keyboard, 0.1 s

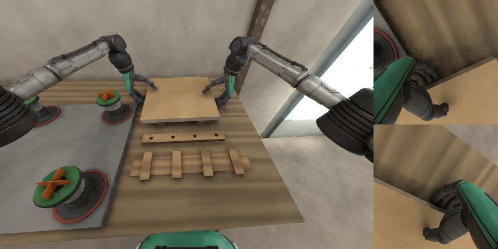R 105 343 468, -74 67 7, 66 75 -5, 54, tips 15 13 125, 21 81 125, 4 82 126, -12 82 122, -28 84 109. L -171 343 494, 73 67 15, 65 -75 13, 54, tips 15 -12 124, 21 -81 125, 4 -81 125, -12 -82 121, -28 -84 109. Base. Head 0 32. Camera 371, 0 76 65, 100 0 0

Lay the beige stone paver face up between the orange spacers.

R> a2 f1 j1 L> d3 f1 l1
